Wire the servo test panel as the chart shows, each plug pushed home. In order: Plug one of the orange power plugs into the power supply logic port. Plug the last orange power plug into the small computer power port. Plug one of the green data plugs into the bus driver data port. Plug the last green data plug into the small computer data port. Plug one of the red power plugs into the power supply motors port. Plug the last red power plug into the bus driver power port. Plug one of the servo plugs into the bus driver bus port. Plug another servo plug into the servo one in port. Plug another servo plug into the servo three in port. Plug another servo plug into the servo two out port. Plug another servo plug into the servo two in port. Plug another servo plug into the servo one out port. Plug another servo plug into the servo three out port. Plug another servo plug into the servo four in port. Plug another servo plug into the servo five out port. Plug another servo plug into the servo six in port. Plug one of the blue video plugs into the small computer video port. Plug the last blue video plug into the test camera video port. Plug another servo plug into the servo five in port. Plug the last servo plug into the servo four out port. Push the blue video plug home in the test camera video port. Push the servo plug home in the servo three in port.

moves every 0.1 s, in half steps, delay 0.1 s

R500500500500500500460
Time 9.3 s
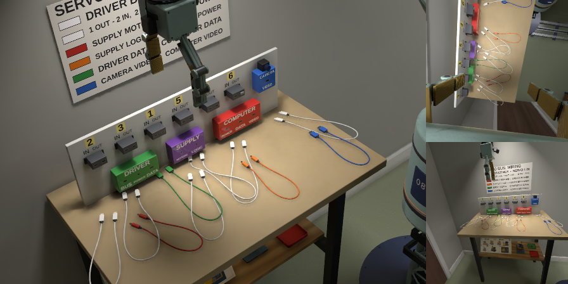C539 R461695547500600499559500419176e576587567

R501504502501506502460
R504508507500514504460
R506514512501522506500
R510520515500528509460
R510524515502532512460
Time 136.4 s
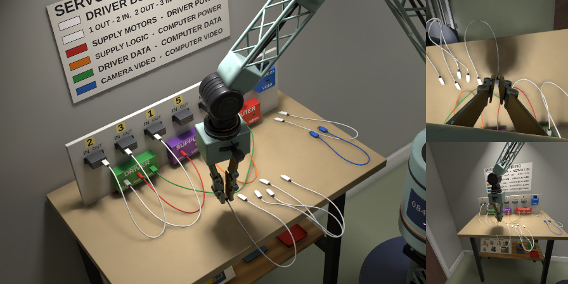C539 R485775538496600507407499463012e572614557

R469392501502492499500
R459400499502492499500
R439418500502492499500
R417438505502490499500
R398468504500490500500
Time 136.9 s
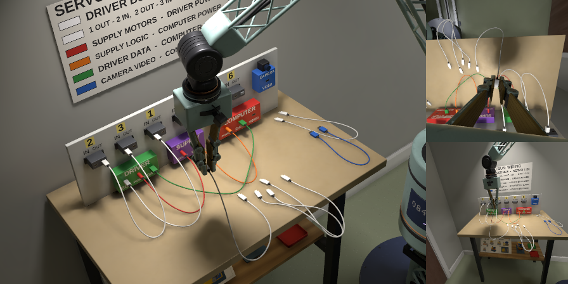C539 R473748539496600507411499455012e578610560

R394492504500492500500
R393506502501492502500
R393508502500492504500
R390506501501492506500
R387504500500492504500
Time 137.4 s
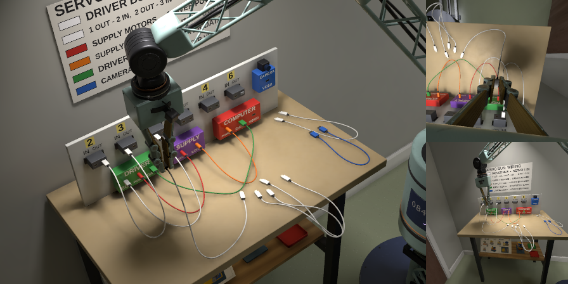C539 R445746539498600506414501448012e557624558

R385506497500492504500
R390508496500494504500
R402508497498494505500
R412512501499492507500
R428516513
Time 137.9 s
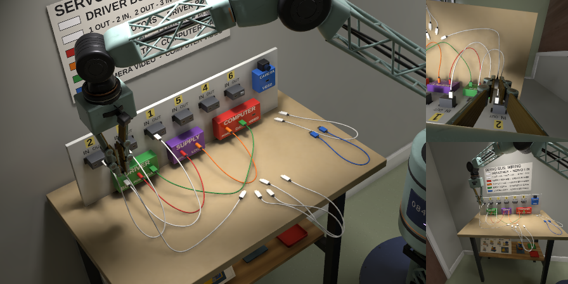C539 R416747539497600506418501443012e534646556

R442524523
R458528527
R474526523499500503500
R487516514
hold
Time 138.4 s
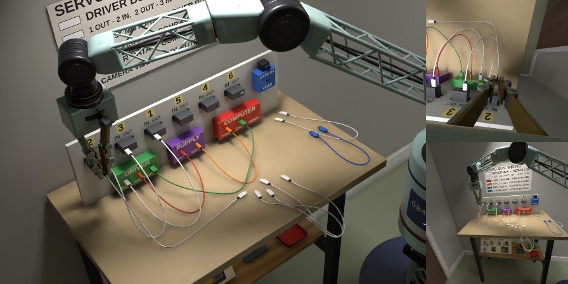C539 R405753544496600505419500441012e524660558

hold
hold
R492502506
R489504513
R487506514
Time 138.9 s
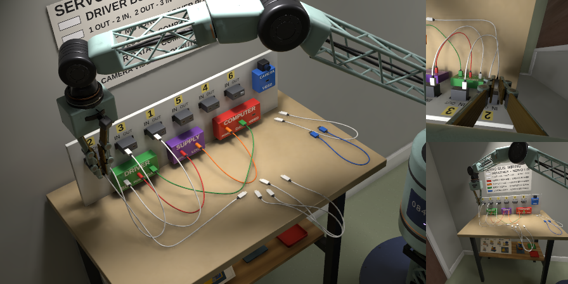C539 R403753545495600506419499441012e523660559

R490504512
R491502509
R493502508
R491500509
R491500509
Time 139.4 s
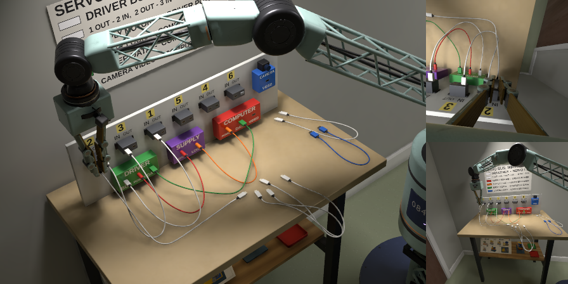C539 R401754548495600505419499441012e521663560

R490498514
R487498518
hold
hold
R496500502
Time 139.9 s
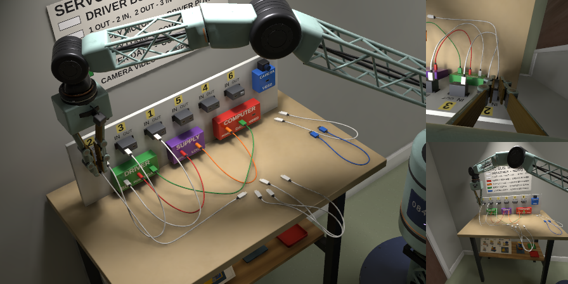C539 R401754548497600504419500441012e519666561

R506502490
R516500483
R521498475
R516496483
hold
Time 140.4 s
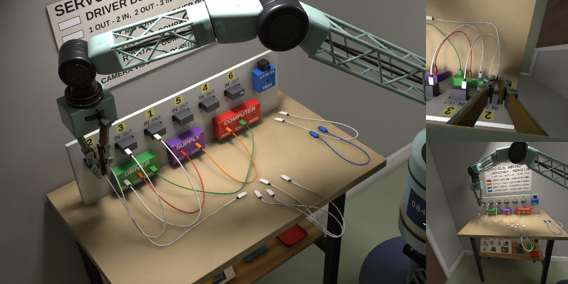C539 R404754545494600506419499441012e523660559

R500500500
hold
R500500500
hold
R497500504
R491500509
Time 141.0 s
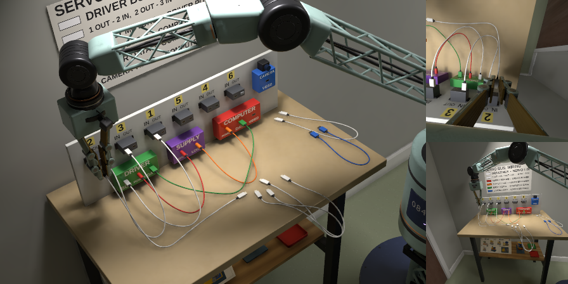C539 R404754544495600506419499441012e524660559

R489500513
R490500514
R490500512
R491500509
R493500508
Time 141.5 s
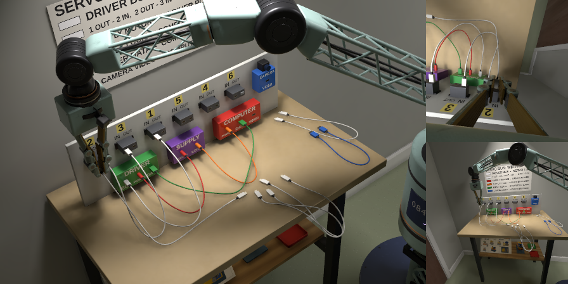C539 R402753547495600505419499441012e522662560

R492502511
R491500514
R488502515
R486502516
hold
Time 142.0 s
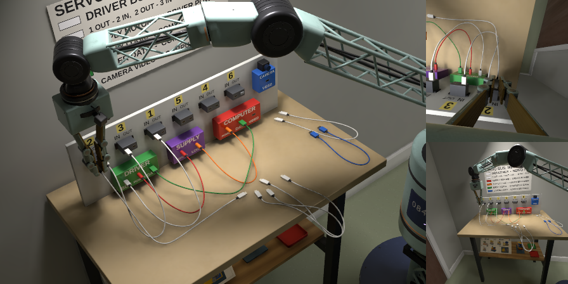C539 R401753548496600504419500441012e520665561

hold
R496502505
R505502493
R513502482
R517500473
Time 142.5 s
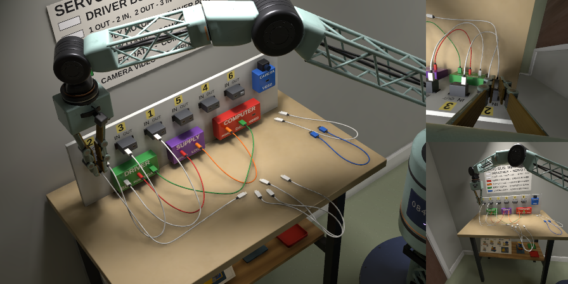C539 R401754548495600505419499442012e521663561

R514500479
hold
hold
hold
hold
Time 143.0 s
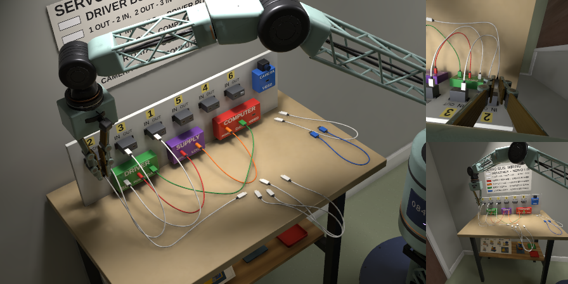C539 R404754544495600506419499441012e523660558

R495496507
R490492514
R489494517
R491500514
R491502509
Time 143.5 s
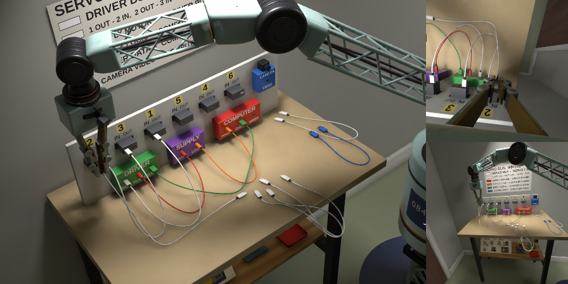C539 R402753546495600506419499441012e522662560

R493500508
R492500511
R491498514
R489498517
R487498518
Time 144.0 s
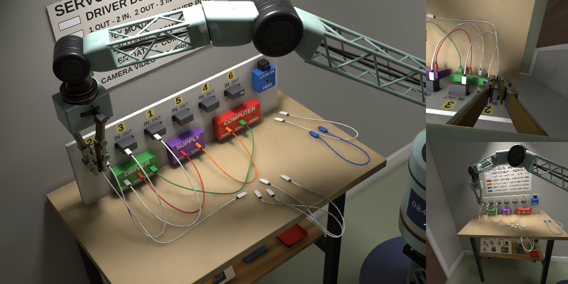C539 R401753548496600505419500441012e520665561

R487498518
R487498518
hold
hold
R495498507
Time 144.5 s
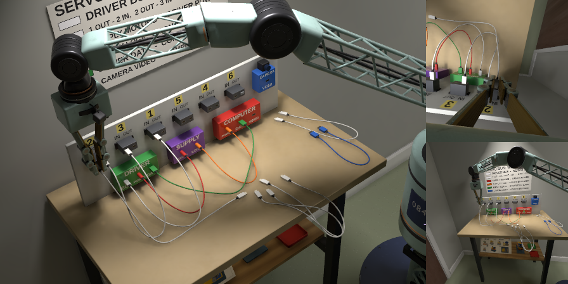C539 R401753548497600503419500441012e519666561

R504498495
R512498485
R518498477
R512498480
R505500493
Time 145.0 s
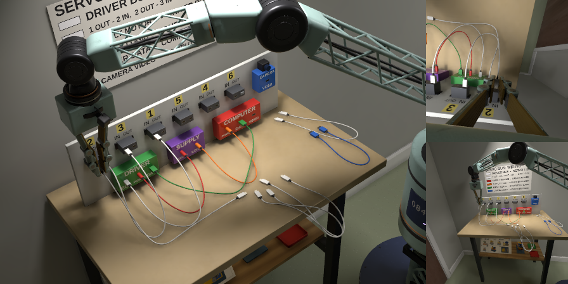C539 R403752545495600506419499442012e523661560

hold
hold
R497506508
R494510514
R491508514
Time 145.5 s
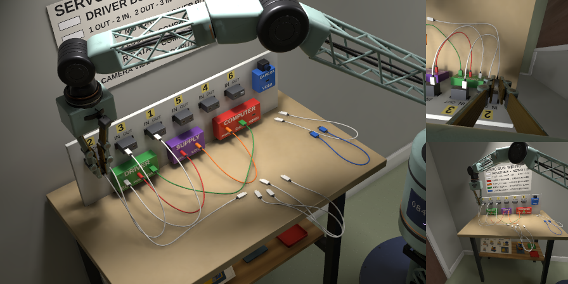C539 R403753545495600506419499441012e523660559

R494502510
R493500508
R491500509
R491500509
R491500509
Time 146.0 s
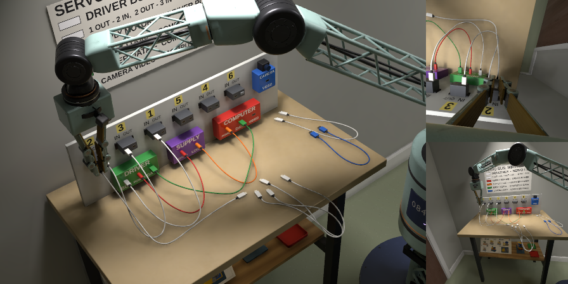C539 R401754548495600505419499441012e521663561

R489500513
R486500516
R486500516
hold
hold
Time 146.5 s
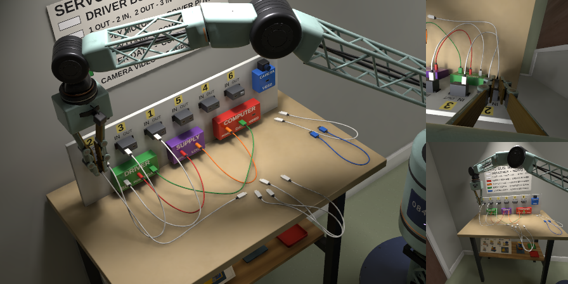C539 R401754548497600504419500441012e519666561

R492502506
R497502499
R503500496
R506498495
R504496495
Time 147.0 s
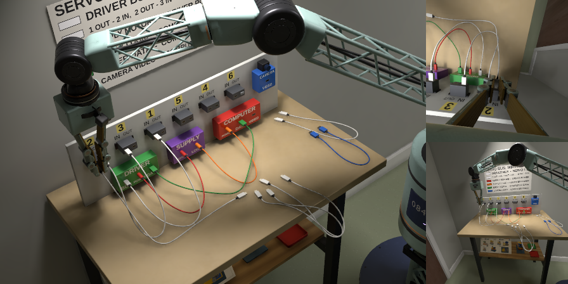C539 R401754548495600505419499442012e521663561

R503498496
hold
hold
hold
hold
R501500502
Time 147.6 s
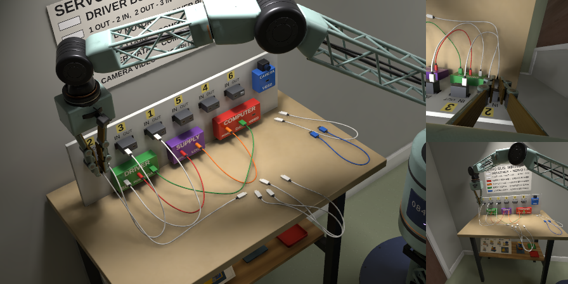C539 R402753547495600506419499441012e522662560

R500500504
R497498506
R494498510
R492500511
R493498513
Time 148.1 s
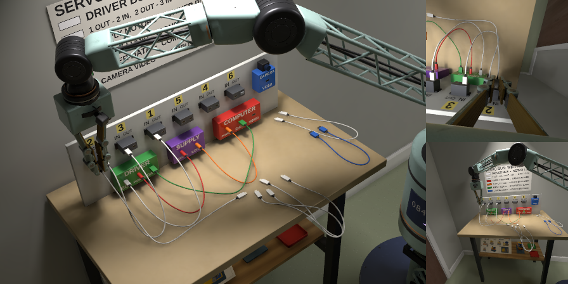C539 R401753548495600505419499441012e521663561

R491500514
R490500516
hold
R494500510
R494500510
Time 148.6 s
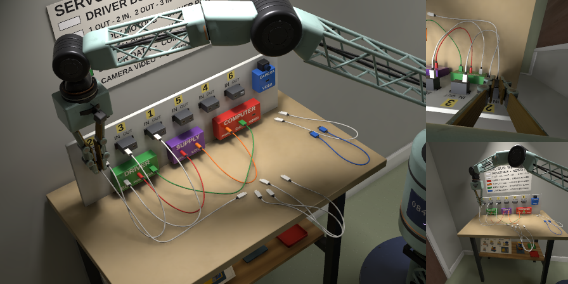C539 R401753550496600505419499441012e520665562

hold
hold
R496502505
R498504501504500503514
R497504499503500501505
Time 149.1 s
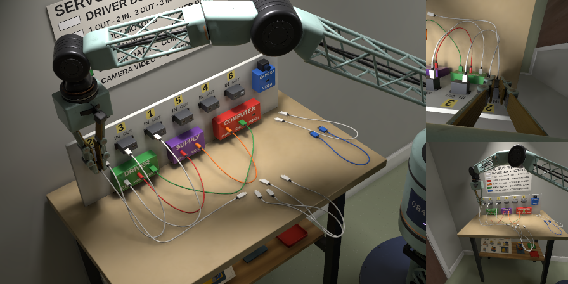C539 R401753550496600505419499441012e520665562

hold
hold
hold
hold
R498502501
hold
